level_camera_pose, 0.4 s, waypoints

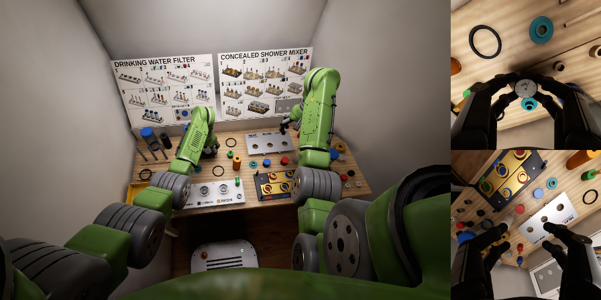R 280 619 446, 0 100 0, -85 0 53, 58, tips 18 -37 147, 18 37 147, -18 37 147, -18 -37 147. L -85 794 465, 0 100 0, -95 0 32, 26, tips 18 21 146, 18 -21 146, -18 -20 147, -18 20 147. Base. Camera 839, 0 86 51, 100 0 0
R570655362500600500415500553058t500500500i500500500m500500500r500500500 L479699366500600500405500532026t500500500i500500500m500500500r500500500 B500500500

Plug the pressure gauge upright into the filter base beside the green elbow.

L479698366500600500405500532008t500491498i500512497m500514496r500487497
